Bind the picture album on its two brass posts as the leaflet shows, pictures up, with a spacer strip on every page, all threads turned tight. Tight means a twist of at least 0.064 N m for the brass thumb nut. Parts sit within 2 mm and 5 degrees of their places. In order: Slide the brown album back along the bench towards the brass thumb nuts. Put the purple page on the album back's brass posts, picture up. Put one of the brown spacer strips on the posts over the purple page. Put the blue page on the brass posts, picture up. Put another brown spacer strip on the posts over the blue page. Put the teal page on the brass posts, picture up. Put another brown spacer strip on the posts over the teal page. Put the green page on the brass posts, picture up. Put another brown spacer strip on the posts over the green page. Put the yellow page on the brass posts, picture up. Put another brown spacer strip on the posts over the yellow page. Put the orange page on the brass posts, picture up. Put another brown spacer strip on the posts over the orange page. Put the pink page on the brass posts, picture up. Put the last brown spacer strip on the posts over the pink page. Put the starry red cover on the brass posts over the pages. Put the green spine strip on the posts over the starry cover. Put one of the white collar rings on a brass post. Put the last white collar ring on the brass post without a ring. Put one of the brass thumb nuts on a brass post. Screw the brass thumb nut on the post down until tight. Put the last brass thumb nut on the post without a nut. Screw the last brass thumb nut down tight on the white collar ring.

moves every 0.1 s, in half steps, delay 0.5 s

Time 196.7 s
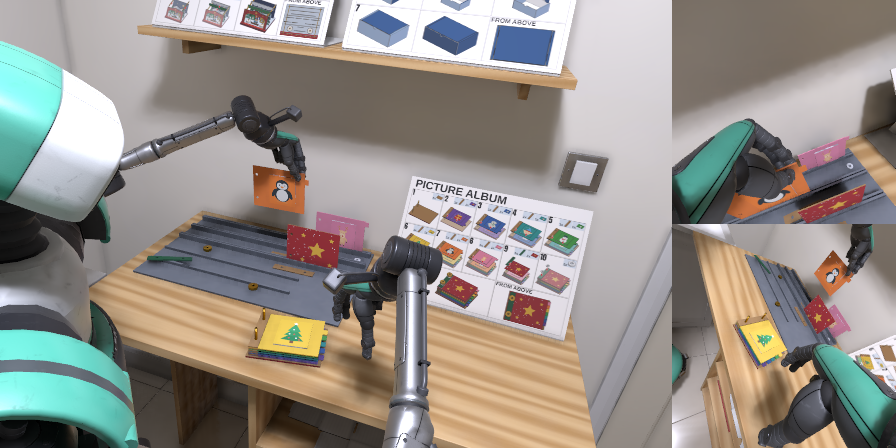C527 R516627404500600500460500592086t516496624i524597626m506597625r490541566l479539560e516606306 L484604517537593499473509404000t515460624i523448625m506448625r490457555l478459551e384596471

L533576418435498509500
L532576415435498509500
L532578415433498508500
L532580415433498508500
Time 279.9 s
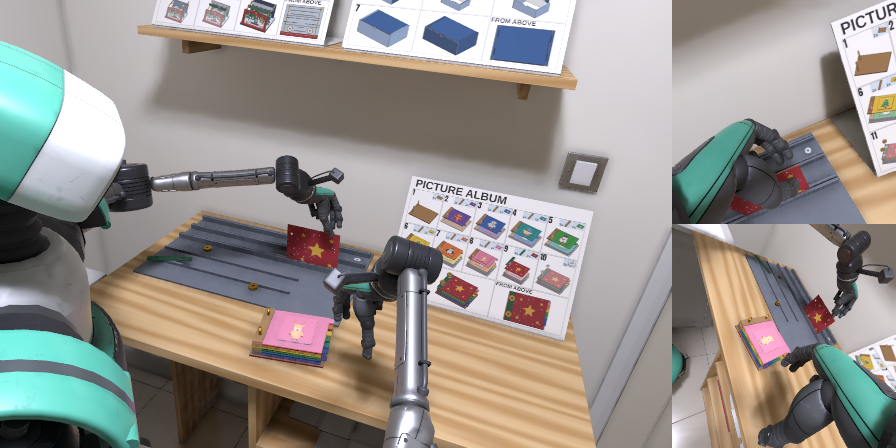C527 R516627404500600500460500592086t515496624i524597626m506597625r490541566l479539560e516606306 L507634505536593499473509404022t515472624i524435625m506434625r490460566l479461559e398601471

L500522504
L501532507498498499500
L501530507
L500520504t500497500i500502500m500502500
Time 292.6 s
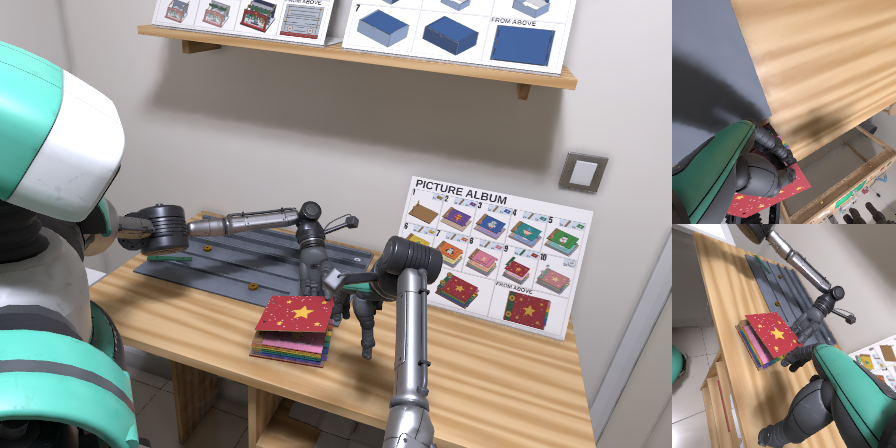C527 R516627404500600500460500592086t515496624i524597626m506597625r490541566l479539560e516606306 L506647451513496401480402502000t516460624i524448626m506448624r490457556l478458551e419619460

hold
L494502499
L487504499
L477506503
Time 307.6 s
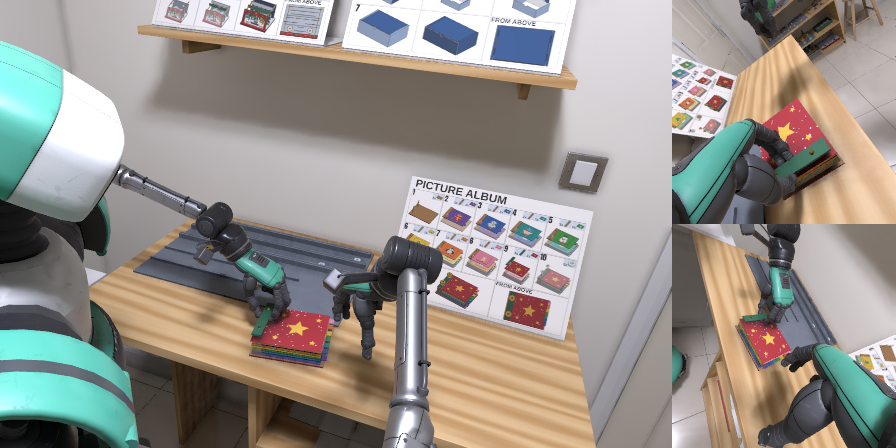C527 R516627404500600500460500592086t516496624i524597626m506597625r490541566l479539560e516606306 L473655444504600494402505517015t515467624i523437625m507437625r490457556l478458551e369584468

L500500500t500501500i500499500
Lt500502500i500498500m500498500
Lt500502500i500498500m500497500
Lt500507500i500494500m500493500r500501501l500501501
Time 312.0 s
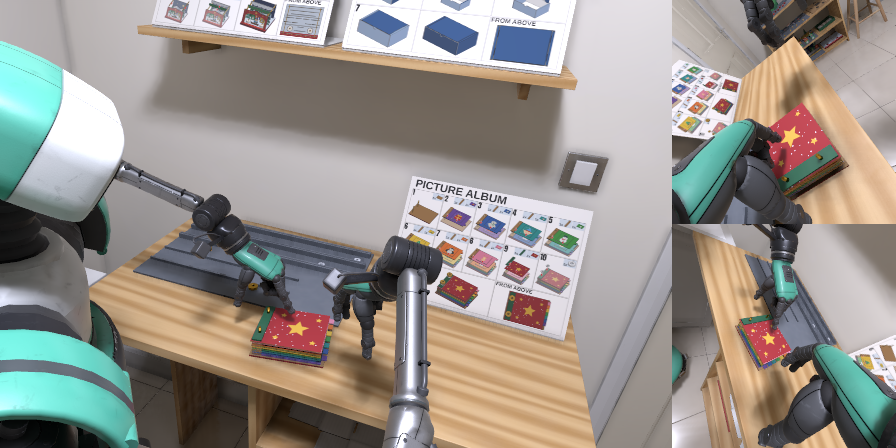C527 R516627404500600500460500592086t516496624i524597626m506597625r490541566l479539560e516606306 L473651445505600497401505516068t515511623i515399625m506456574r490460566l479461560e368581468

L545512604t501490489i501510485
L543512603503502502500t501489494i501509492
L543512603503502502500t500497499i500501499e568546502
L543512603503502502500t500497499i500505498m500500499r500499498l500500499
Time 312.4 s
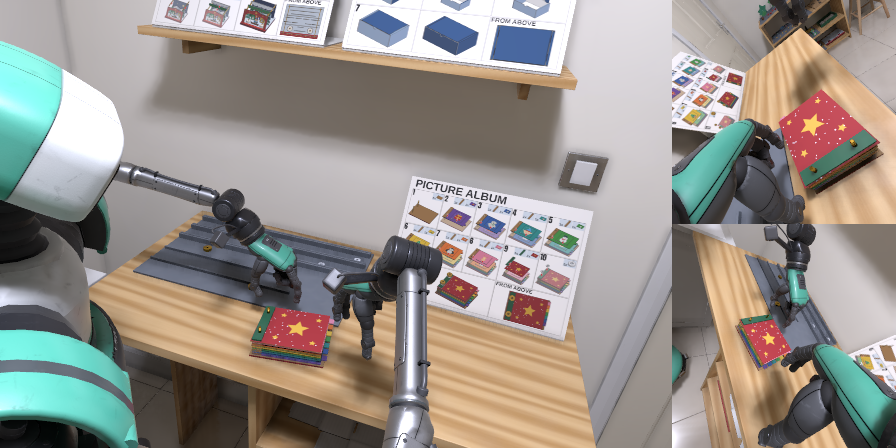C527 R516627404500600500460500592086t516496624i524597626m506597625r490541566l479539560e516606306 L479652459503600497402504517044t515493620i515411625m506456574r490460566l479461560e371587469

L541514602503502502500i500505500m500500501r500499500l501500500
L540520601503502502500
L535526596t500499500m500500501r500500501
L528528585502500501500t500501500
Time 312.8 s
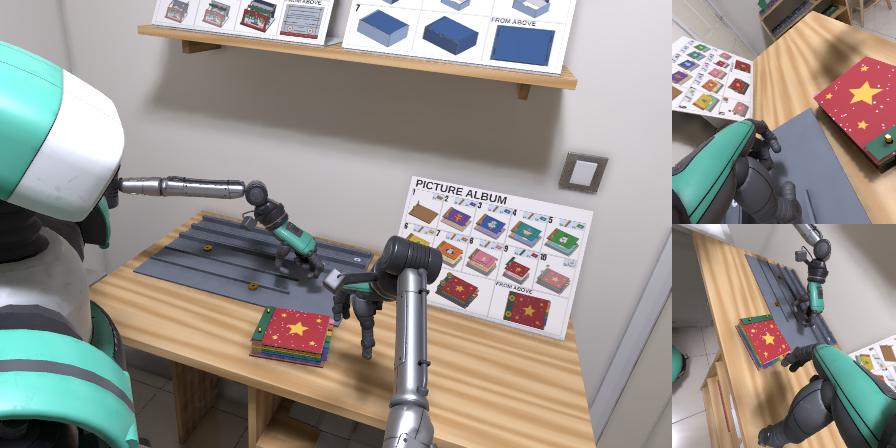C527 R516627404500600500460500592086t516496624i524597626m506597625r490541566l479539560e516606306 L489655481501600498402502520023t516479607i516425608m506456574r490460566l479461560e382601470

L519522564t501497499i501505498m500500498r500500499l500500499
L512514539t501499501i500501500m500500499r500501500l499500500
L504506521504500500500t500499500i500502499
Lt500500501i500498501m500500501r500500501
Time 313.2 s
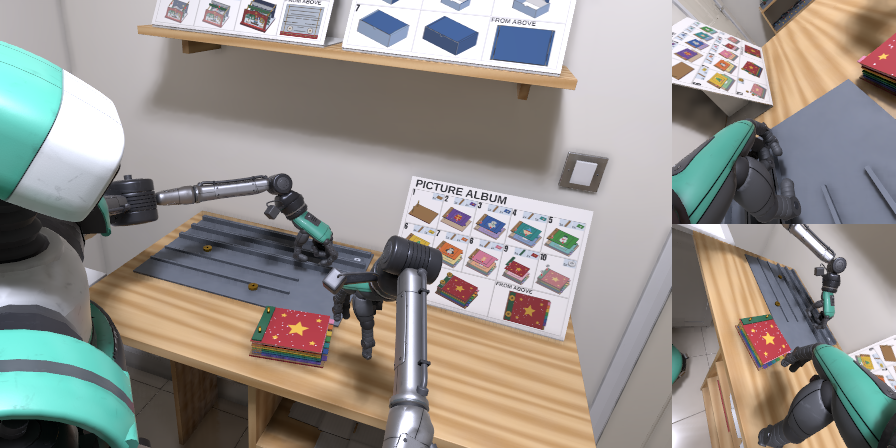C527 R516627404500600500460500592086t516496624i524597626m506597625r490541566l479539560e516606306 L498659503500600498402501521019t516477606i517430608m506456575r490459566l479461560e401608469

Ll501500500
L500500500
L500502500
L501508503
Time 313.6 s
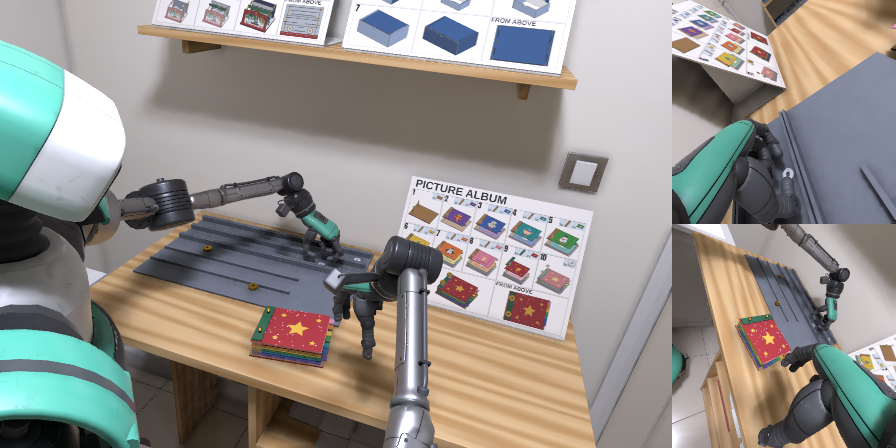C527 R516627404500600500460500592086t516496624i524597626m506597625r490541566l479539560e516606306 L502663515500600498402501521016t517476606i517432607m506456573r490460566l478461559e420607466

L499516506502500501500
L499522506
L499526506
L501520503
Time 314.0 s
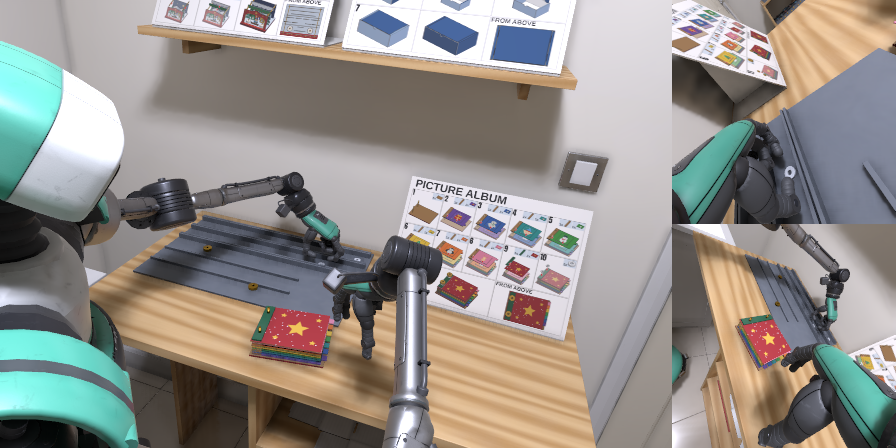C527 R516627404500600500460500592086t516496624i524597626m506597625r490541566l479539560e516606306 L502664515500600499402500522017t517476607i517431608m506456574r490460567l479461560e422606465

L500512500
hold
hold
Li499499501
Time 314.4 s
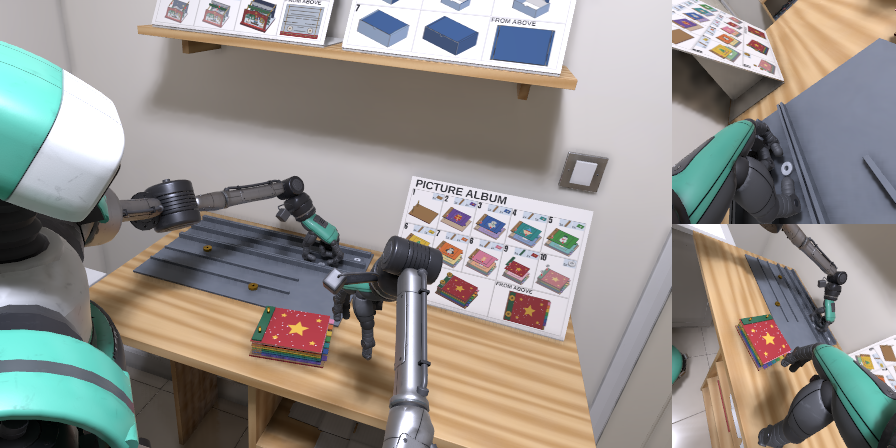C527 R516627404500600500460500592086t516496624i524597626m506597625r490541566l479539560e516606306 L502668517500600500402500521017t517476607i517431608m506456574r490460567l479461560e424606464

hold
Lt501497500i500502501
Lt500495500i500504501
L499502502
Lt500497500i500505501
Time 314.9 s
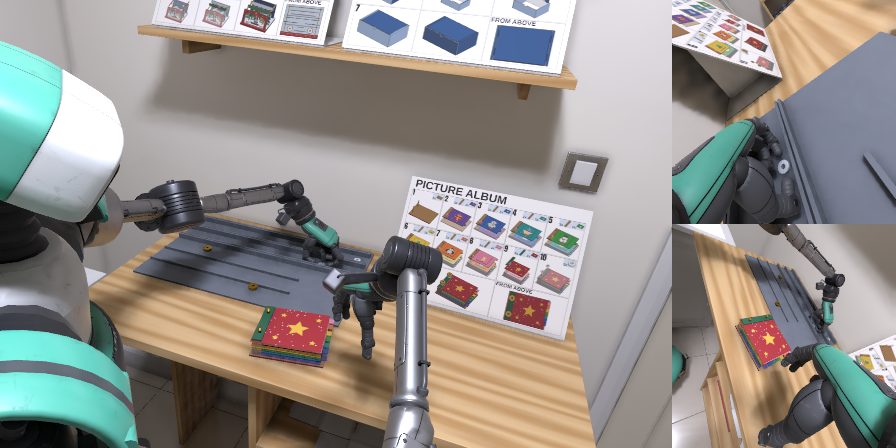C527 R516627404500600500460500592086t516496624i524597626m506597625r490541566l479539560e516606306 L502669517500600500402500521017t517476607i517431607m506456574r490460567l479461560e427606463

Li500505501
Lt500498499i500505500
Lt500498500i500505500
Lt500497500i500505500
Lt501500500i500501500
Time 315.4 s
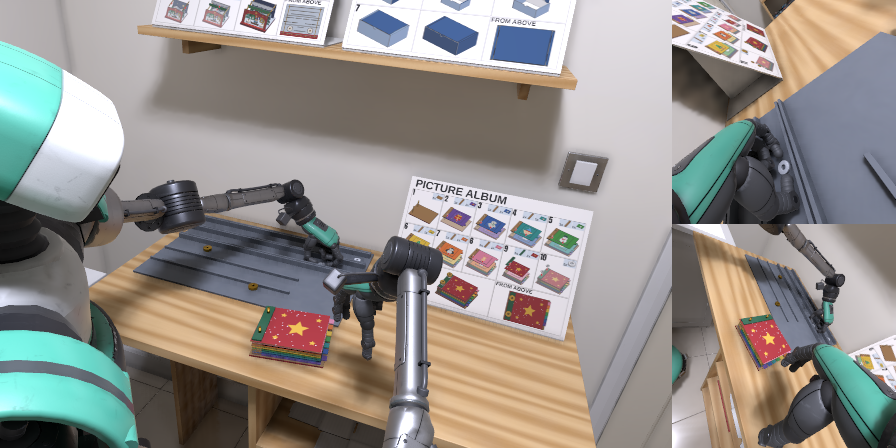C527 R516627404500600500460500592086t516496624i524597626m506597625r490541566l479539560e516606306 L502669517500600500402500521011t517472607i517434607m506456574r490460567l479461560e427606463

Lt501498498i501503498m500500499r500500499l500500499
Lm500500497r500500497l500499498
L497498501t500496498i501504498
L497490501m500500497r500500497l500500498
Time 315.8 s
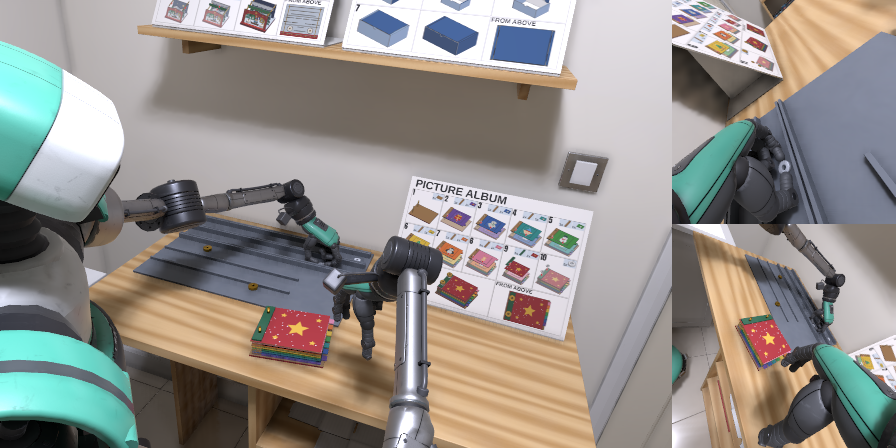C527 R516627404500600500460500592086t515496624i524597626m506597625r490541566l479539560e516606306 L502669517500600500402500521006t517469606i518440608m506456574r490460567l479461560e427606463

L498480499t499497499i500505498m500500497l500500498
L501474498r500499498
L500474500t500496498i501506497m500500498r500499498l500499498
L500476500t500495498i501507497m500500498r500499498
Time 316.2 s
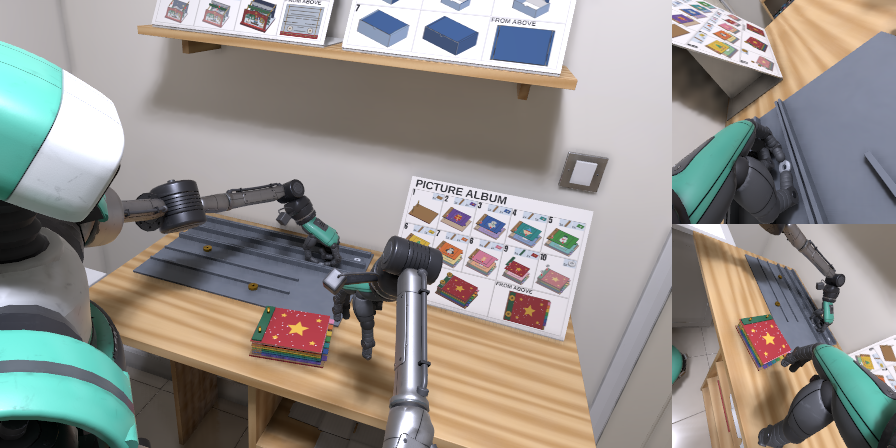C527 R516627404500600500460500592086t515496624i524597626m506597625r490541566l479539560e516606306 L502669517500600500402500521005t518468606i518440607m506456573r490460565l479461558e427606463

L500484500t500494497i501508496m500499498r500499498l500499498
hold
Lt500492496i502509496m500500498r499499498l500500498
hold
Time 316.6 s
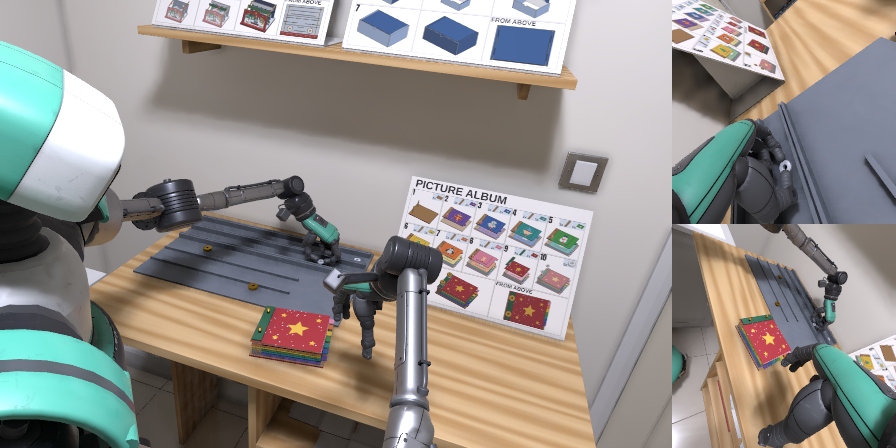C527 R516627404500600500460500592086t516496624i524597626m506597625r490541566l479539560e516606306 L502666517500600500402500521004t518468606i518440608m506456569r490460562l479460556e424606464

L499498497t500491496i502510495m500500497r500499498l500499498
L494496485
L487490470
L480484445500498500500t500491495i502510494m500499499r500500498e410514520
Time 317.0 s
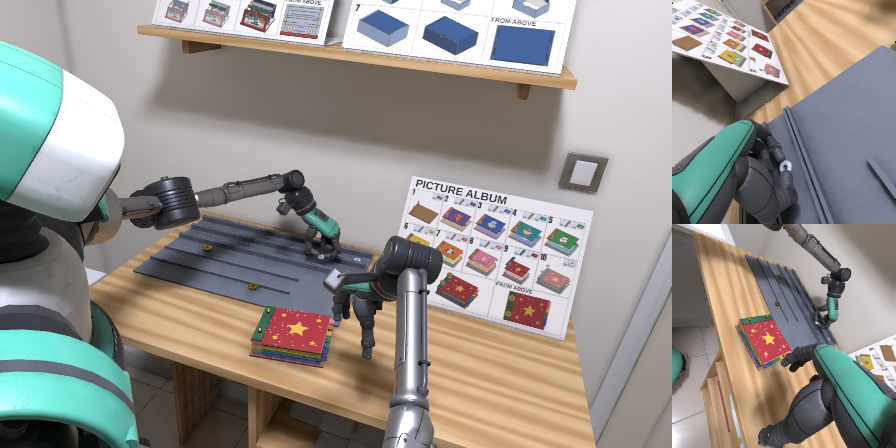C527 R516627404500600500460500592086t516496624i524597626m506597625r490541566l479539560e516606306 L502663517500600500402500521004t518468607i518441608m506456567r490458560l478459554e423605465

L473476425
L467474408497498501500
L466474398
L463478394496498500500
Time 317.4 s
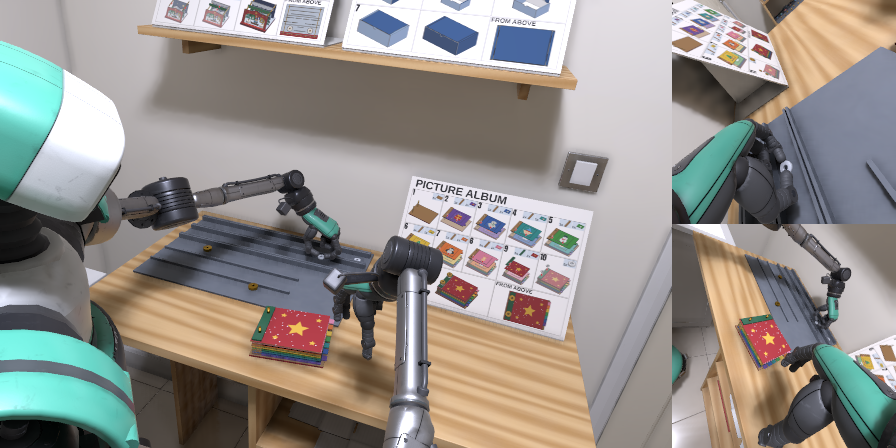C527 R516627404500600500460500592086t515496624i524597626m506597625r490541566l479539560e516606306 L502662516500600500402500521004t518468607i518441608m506456564r490457558l478458552e421606466

L460484392496496500500
L458492391495494502500
L458496391495494502500
L459496394495496502500
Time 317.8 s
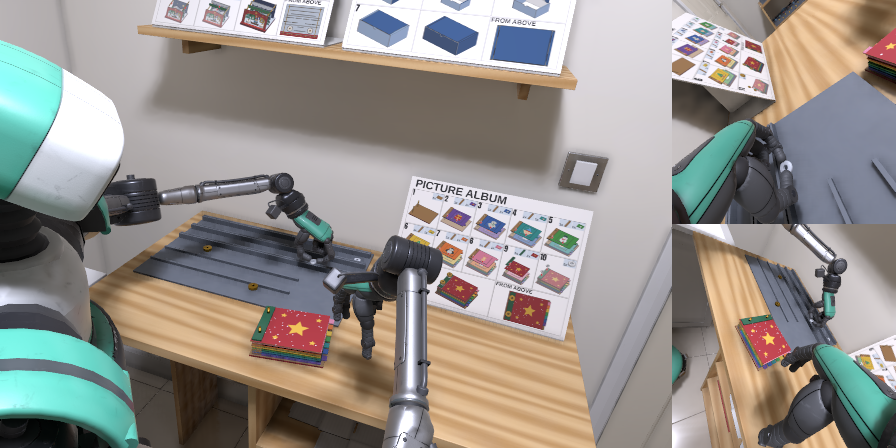C527 R516627405500600500460500592086t516496624i524597626m506597625r490541566l479539560e516606306 L496658501499600501402499520005t518468607i519441608m506455563r490457556l478458551e400607469

L462498400495496502500
L471498421496496500500
L479498447
L490500473497498501500
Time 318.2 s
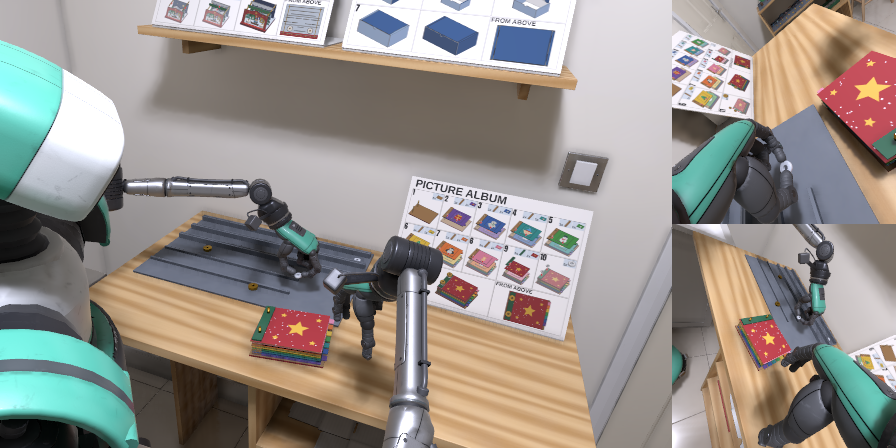C527 R516627404500600500460500592086t516496624i524597626m506597625r490541566l479539560e516606306 L488655477499600499402499518005t518468607i519441608m506455563r490457556l478458551e383600470

L496500491
hold
hold
hold
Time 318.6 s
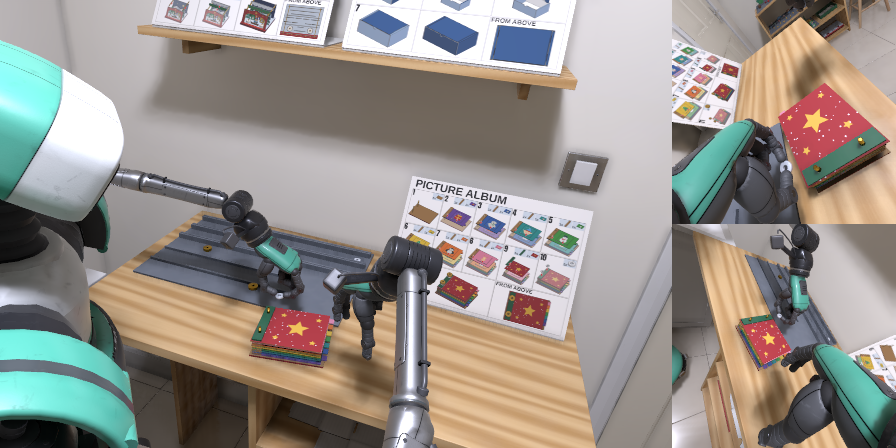C527 R516627404500600500460500592086t515496624i524597626m506597625r490541566l479539560e516606306 L479654456498600496401499514005t518468607i519441608m506455563r490457556l478458551e374592470

hold
L496500495502500501500
L492502491502500504500
L488504489502500504500
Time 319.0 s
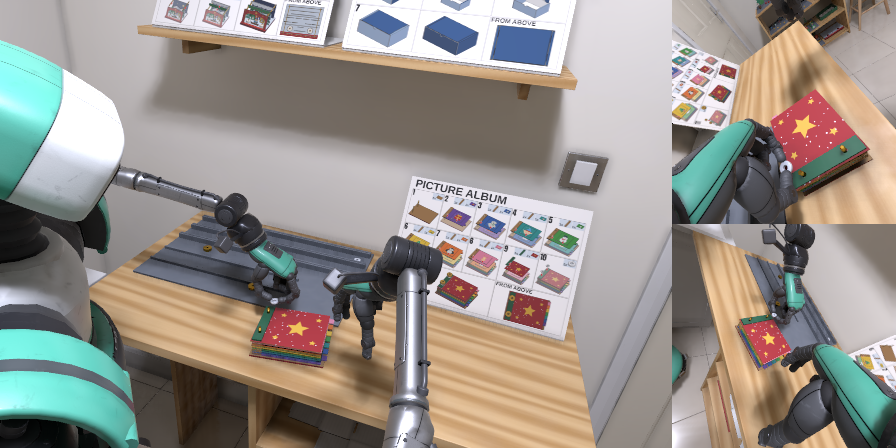C527 R516627404500600500460500592086t516496624i524597626m506597625r490541566l479539560e516606306 L478654453498600495401498514005t518468607i519441608m506455563r490457556l478458551e373590469

L488506489502500504500
L491506492
L496506495
hold
hold
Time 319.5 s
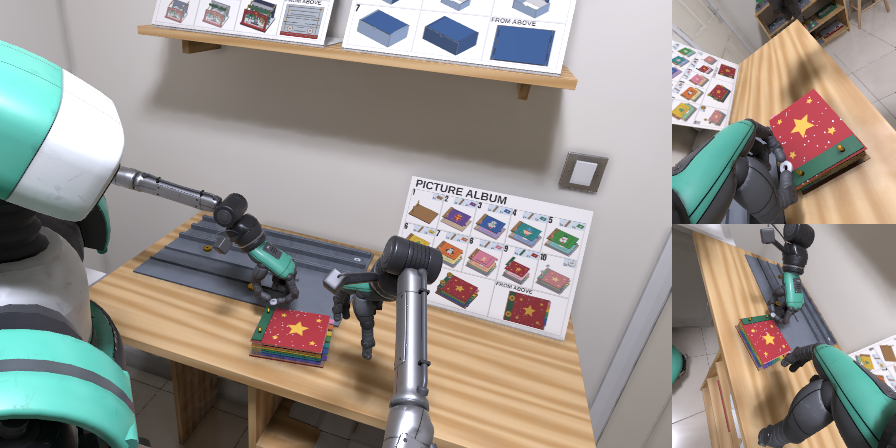C527 R516627404500600500460500592086t516496624i524597626m506597625r490541566l479539560e516606306 L477654452496600496401497514005t518468607i519441608m506455563r490457556l478458551e373590469

hold
L500500500502500501500
hold
L499502497502500501500
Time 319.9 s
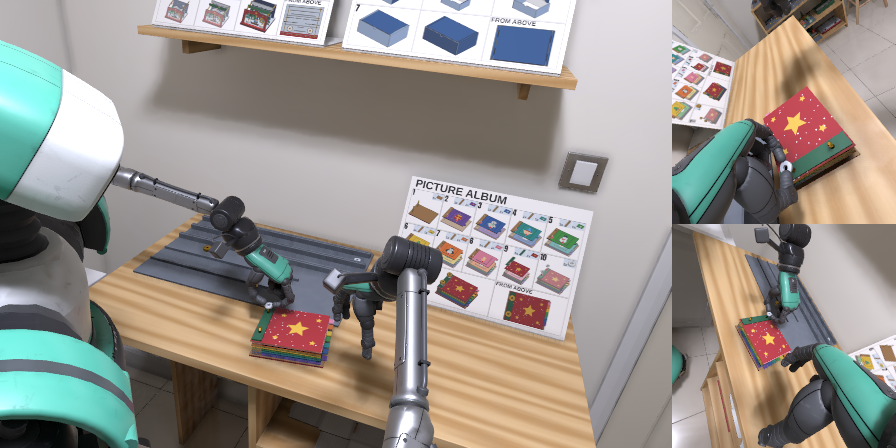C527 R516627404500600500460500592086t516496624i524597626m506597625r490541566l479539560e516606306 L475656450495600497401495513005t518468607i519441608m506455563r490457556l478458551e372589469

L499506497
L498508499
L500508500
hold
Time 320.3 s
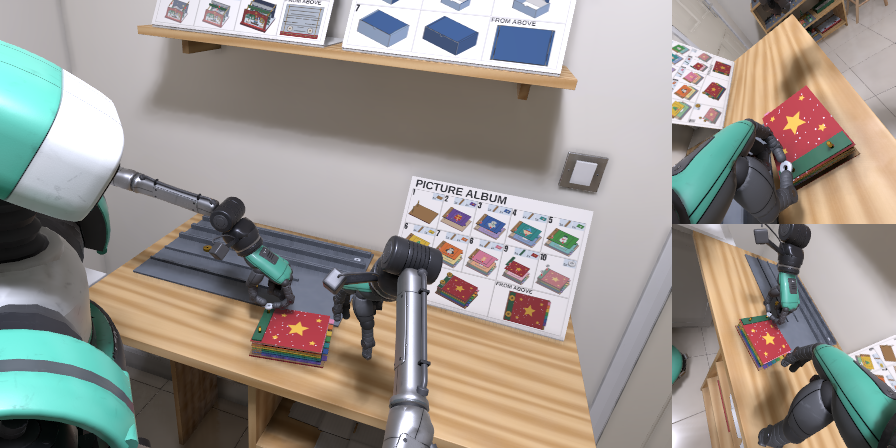C527 R516627404500600500460500592086t516496624i524597626m506597625r490541566l479539560e516606306 L475656450494600497401495513005t518468607i519441608m506455563r490457556l478458551e372590469

hold
hold
L500502500
L499504502
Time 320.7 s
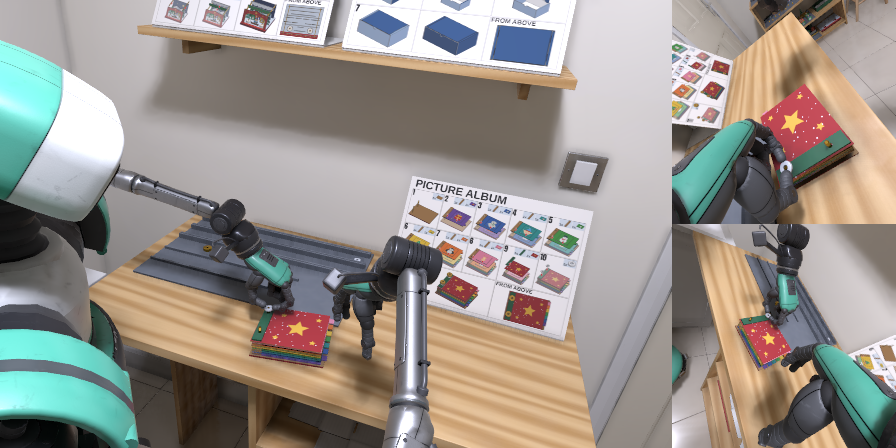C527 R516627404500600500460500592086t515496624i524597626m506597625r490541566l479539560e516606306 L475657450494600498401494513005t518468607i519441608m506455563r490457556l478458551e373590469

L499506502498500499500
L498508499t500493496i501508496
Lt500498499i500503499
Lt500501500i500499500
Lt500502501i500499500
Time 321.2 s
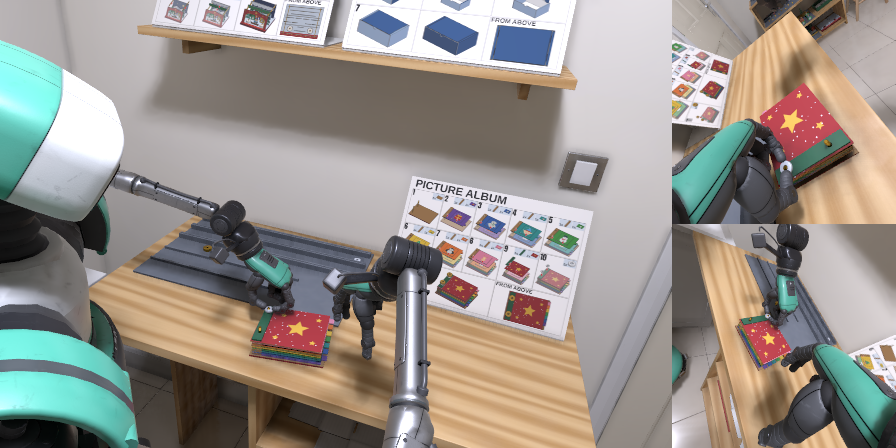C527 R516627404500600500460500592086t515496624i524597626m506597625r490541566l479539560e516606306 L475658450494600498401494513005t518468607i519441608m506455563r490457556l478458551e373591469

Lt500503501i500498500
Lt500503501i500497500
Lt500506501i500493499m500501502r500501501l500501501
Lt499507501i499493500m500501505r500503503l500500503
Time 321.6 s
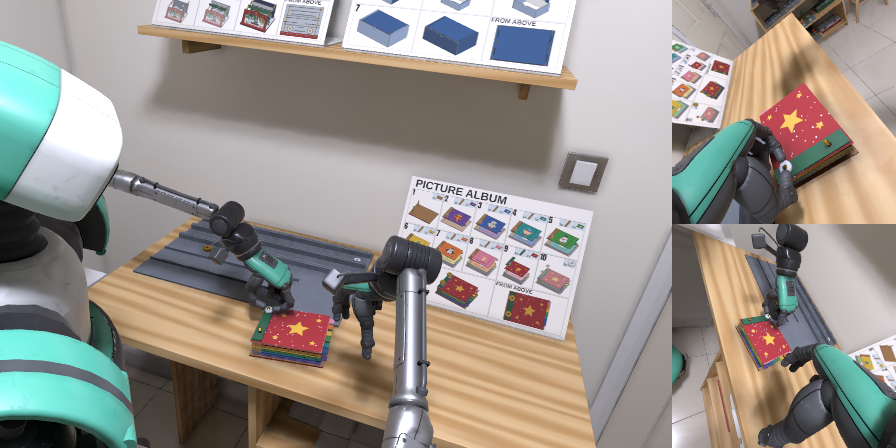C527 R516627404500600500460500592086t516496624i524597626m506597625r490541566l479539560e516606306 L475658450495600497401495513005t518467606i518440608m506455563r490457556l478458551e373590469

Lt499503499m500500506r500502506l501502505
Li499498500m500500506l500501503
Lm500500505r500500503l501502503
Lm500501504r500500502l501501503
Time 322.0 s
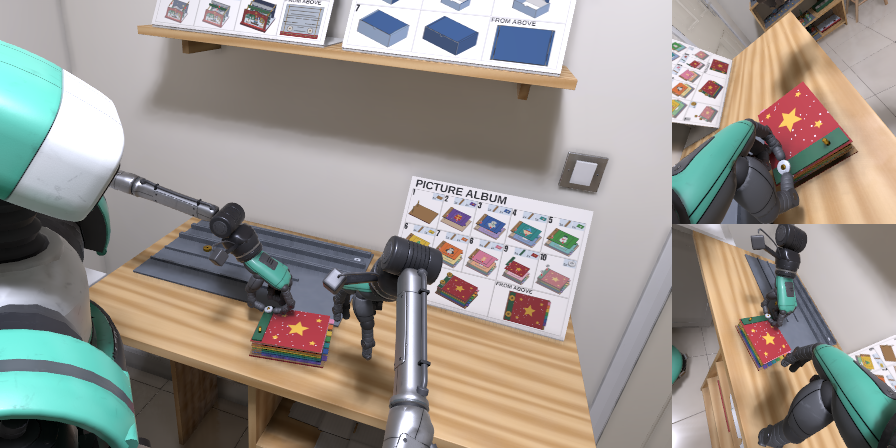C527 R516627404500600500460500592086t516496624i524597626m506597625r490541566l479539560e516606306 L475659450495600497401495513010t518471607i519437608m506455563r490457556l478458551e373591469

Lm500501503r500500502
Lr500500502l500500502
Lr500500502
L501498503r500500502l500500501
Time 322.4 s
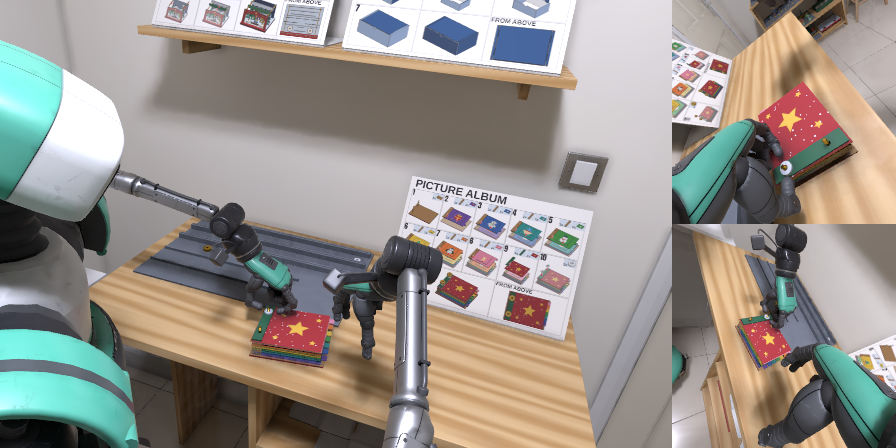C527 R516627404500600500460500592086t516496624i524597626m506597625r490541566l479539560e516606306 L475659450495600497401495513017t517475607i517431608m506456570r490460562l478460556e373591469

L502490505
L505480512501500498500
L514478533502500497500
L525482558501500494500
L535494580502500492500
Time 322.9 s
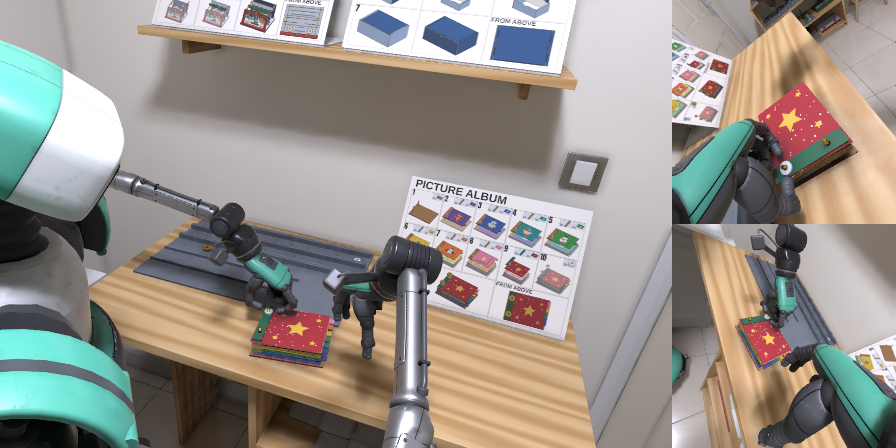C527 R516627404500600500460500592086t516496624i524597626m506597625r490541566l479539560e516606306 L475659450495600497401495513016t517475606i517431608m506457574r490460565l479461559e373591469

L543504595503502495500
L548508603502504497500e548548504
L549508604501504498500e560548504
L549508604500504500500
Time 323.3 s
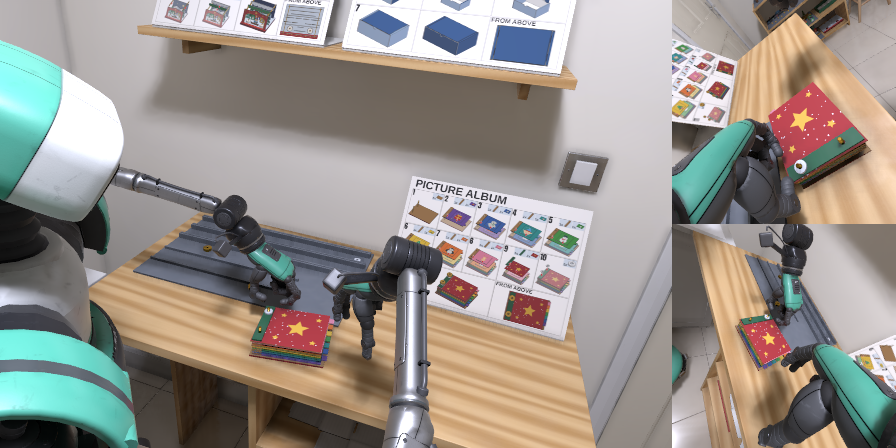C527 R516627404500600500460500592086t516496624i524597626m506597625r490541566l479539560e516606306 L477656455496600498401497513016t517475606i517431608m506457574r490460566l479461560e373590469

L547510605502504501500
L546506602502504501500
L544506594502504501500
L534504570503504499500
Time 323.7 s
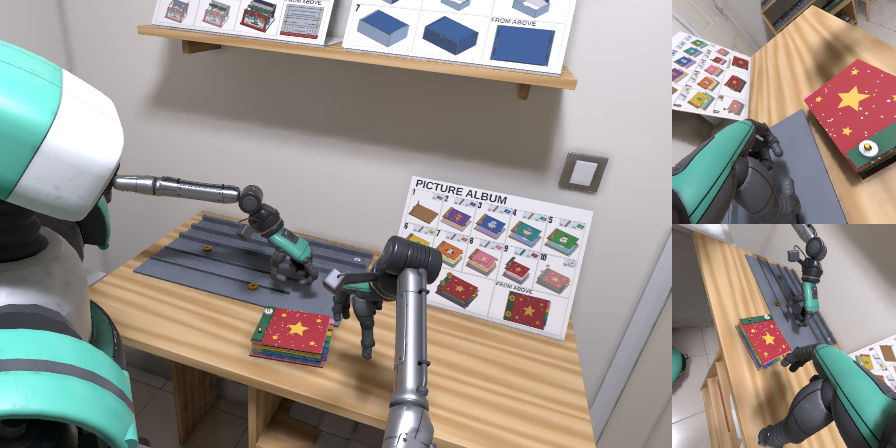C527 R516627404500600500460500592086t516496624i524597626m506597625r490541566l479539560e516606306 L487656476500600499401500515016t517475606i517431608m506457574r490460566l479461560e380598470

L521502544503502499500
L508500523
hold
hold
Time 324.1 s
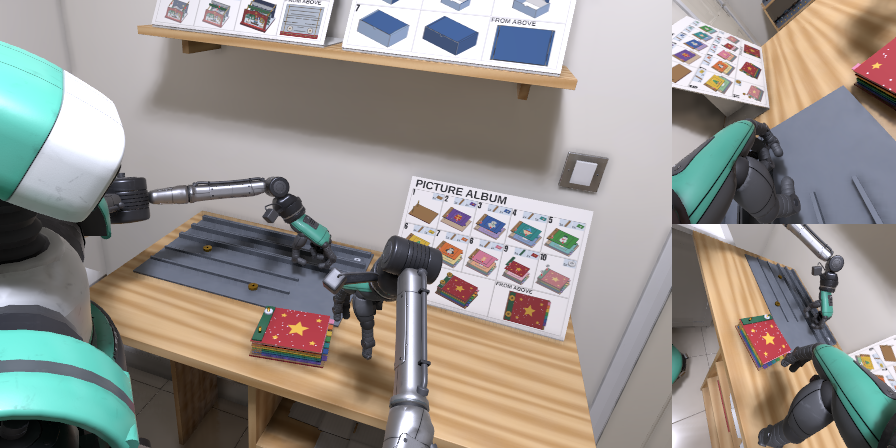C527 R516627404500600500460500592086t515496624i524597626m506597625r490541566l479539560e516606306 L497658499500600498402500518016t517475606i517431608m506457574r490460566l479461560e397607470

hold
hold
R498500503 L495500504 B500500498
R495500509500498500500 L486500508500498500500 B500500495
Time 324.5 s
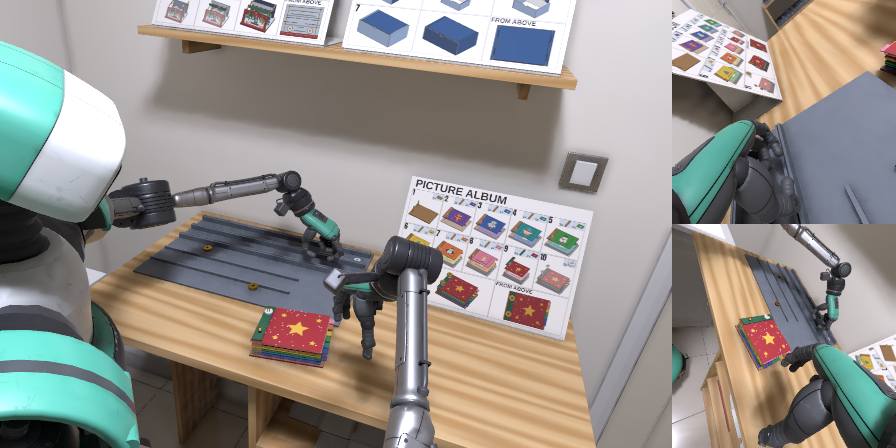C527 R516627404500600500460500592086t516496624i524597626m506597625r490541566l479539560e516606306 L501659507500600499402500520016t517475606i517431608m506457574r490460566l479461560e410608468

R492498514500496500500 L478498511500496500500 B500500491
R487498518500494500500 L471498515500494500500 B500500487
R485500522500494500500 L463500520500494500500 B500500484
R483500525500492500500 L458500522500492500500 B500500482
R484500528500492500500 L452500524500492500500 B500500480
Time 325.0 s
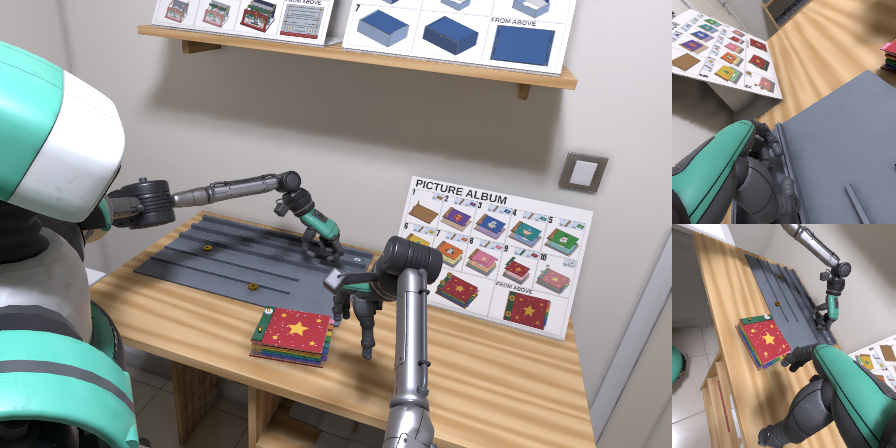C527 R516627404500600500460500592086t515496624i524597626m506597625r490541566l479539560e516606306 L501659507500600500402500520016t517475606i517431608m506457574r490460566l479461560e410608468

R482500531500492500500 L451498525500492500500 B500500479
R481498533501492498500 L450500527500492500500 B500500478
R482498531501492498500 L450500527500492500500 B500500478
R482498527500492500500 L452500524500492500500 B500500479
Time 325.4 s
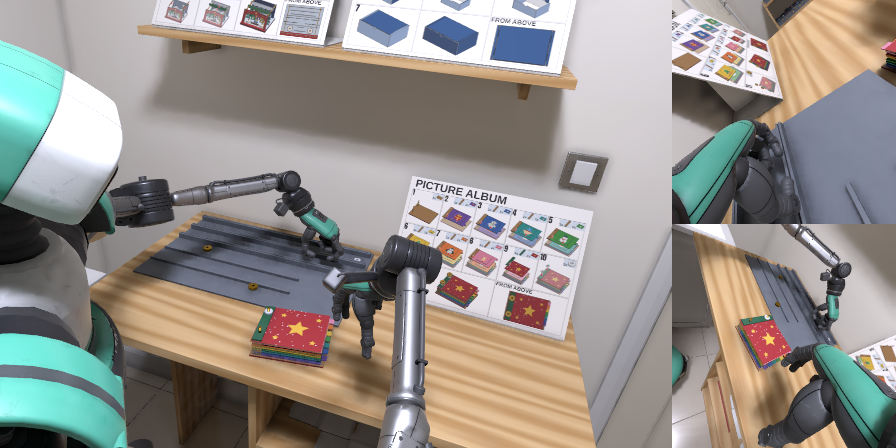C527 R516627405500600500460500592086t516496624i524597626m506597625r490541566l479539560e514606306 L501659508500600500402500520016t517475606i517431608m506457574r490460566l479461560e409608469

R483500525500492500500 L458498522500492500500 B500500481
R486500524502494501500 L461498520500492500500 B500500483
R488500521502494501500 L468500516497494501500e475482504 B500500486
R489500515500496500500 L476500514 B500500489
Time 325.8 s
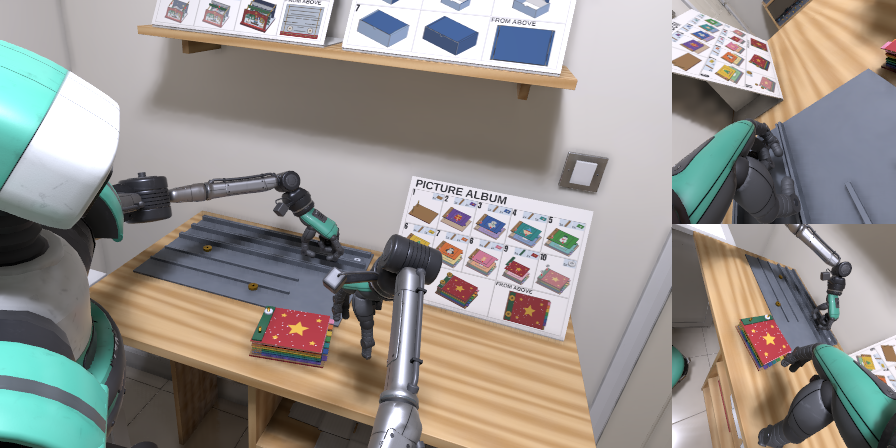C527 R516627405500600499460501592086t516496624i524597626m506597625r490541566l479539560e511605307 L501659508500600500402500520016t517475606i517431608m506457574r490460566l479461560e408606471

R493498508 L485498510500498500500 B500500492
R498500503 L491500504
hold
hold
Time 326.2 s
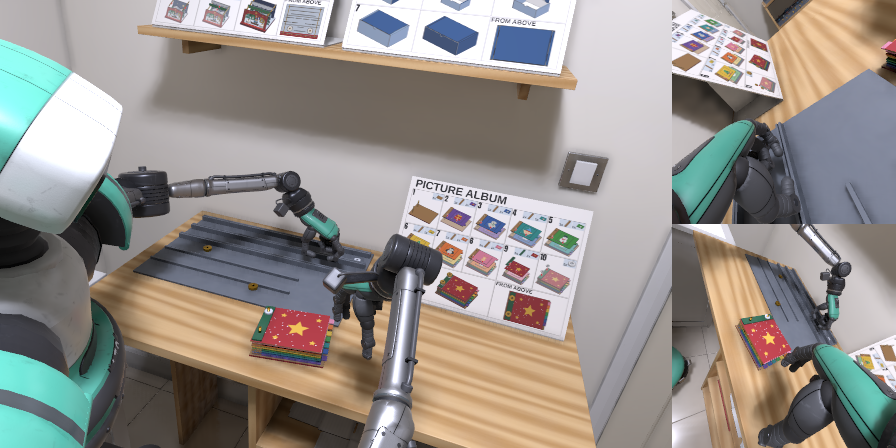C527 R516627404500600500460500592086t516496624i524597626m506597625r490541566l479539560e508604307 L501659507500600500402500520016t517475606i517431608m506457574r490460566l479461560e407604472

R500498500
hold
hold
hold
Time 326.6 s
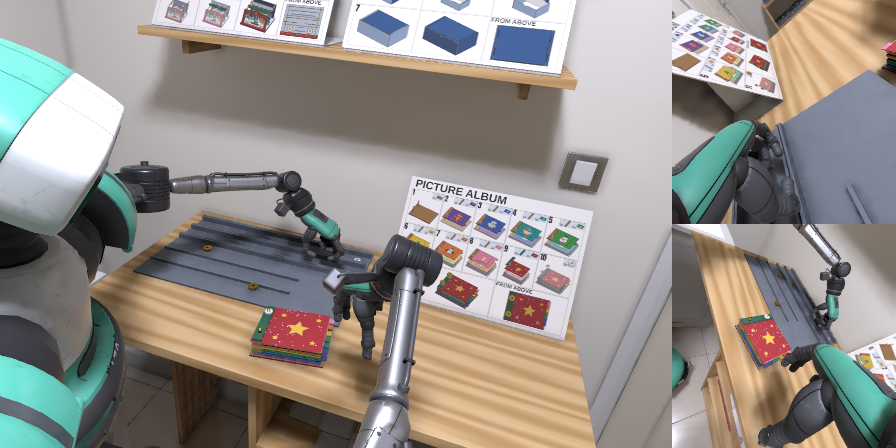C527 R516627404500600500461500592086t515496624i524597626m506597625r490541566l479539560e507604307 L502659507500600499402500520016t517475606i517431608m506457574r490460566l479461560e407601473

L500498500
R500498500
Re506506501 L500498500e496504502
R500496500e508514502 Le494510506
Re511520504 L500498500e494514506
Re511518504 Le492512507
Re513522505 Le493516508
Re517524507 Le493518508
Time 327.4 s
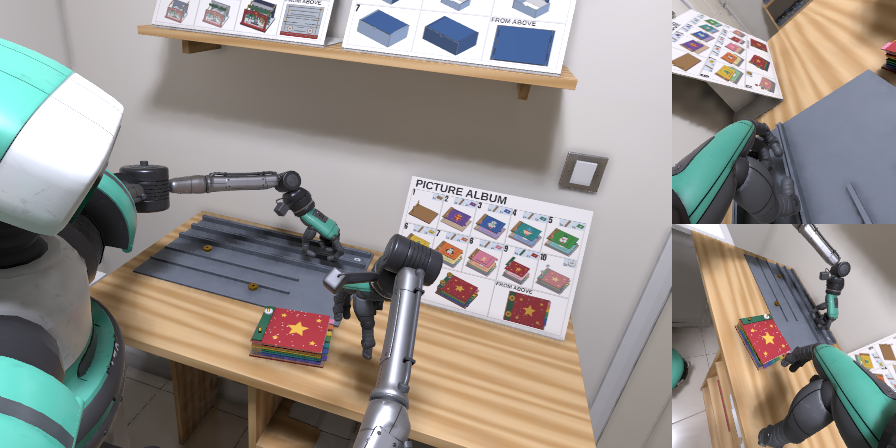C527 R516627404500600500461500592086t515496624i524597626m506597625r490541566l479539560e507604307 L501659507500600499402500520016t517475606i517431608m506457574r490460566l479461560e407601473

Re518526508 L500496500e493520508
Re520528509 Le493522508
R500496500e519528511 Le494522506
Re518528513 Le494522506
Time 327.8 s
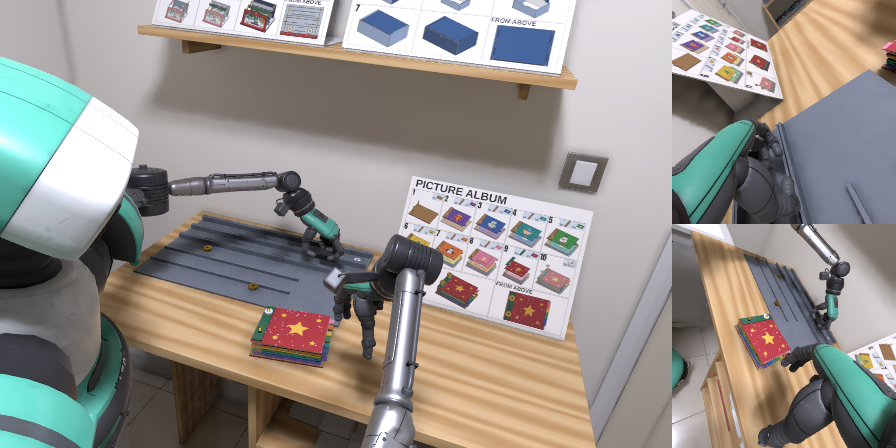C527 R516627404500600500461500592086t515496624i524597626m506597625r490541566l479539560e509608308 L501659507500600500402500520016t517475606i517431608m506457574r490460566l479461560e406604474

Re518526513 Le495520504
Re518528513 Le497522505
Re518526513 Le498520503
R502500501e516522512 L500500500e499518502
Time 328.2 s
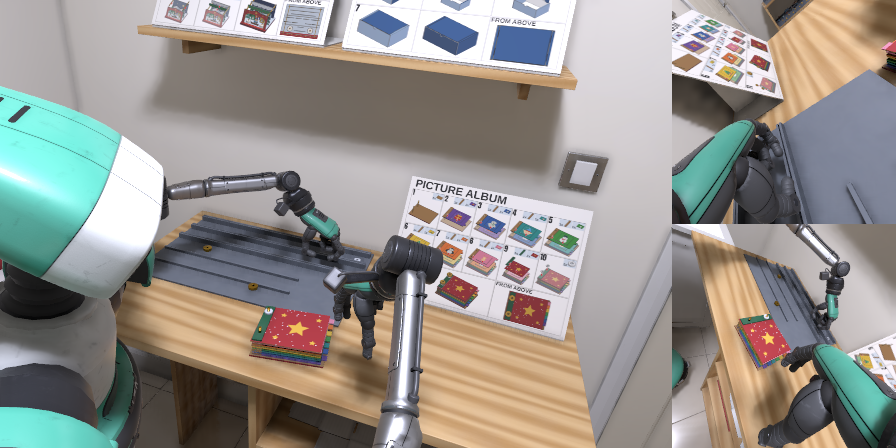C527 R516627404500600500461500592086t516496624i524597626m506597625r490541566l479539560e513613309 L501659507500600500402500520016t517475606i517431608m506457574r490460566l479461560e405608476

Re513518510 Le499516502
Re509516508 Le499514502
R498500499e508512507 Le500510500
Re505510503 L499502502
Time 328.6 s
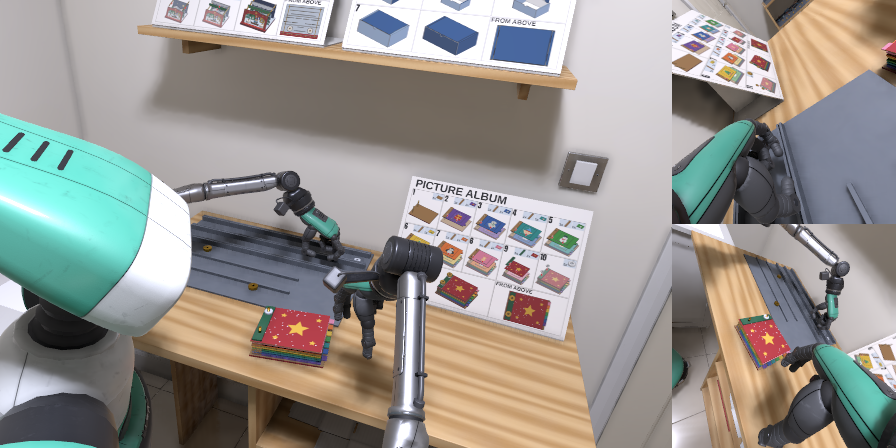C527 R516627404500600500461500592086t516496624i524597626m506597625r490541566l479539560e517620312 L501658507500600500402500520016t517475606i517431608m506457574r490460566l479461560e405613477

hold
hold
hold
hold
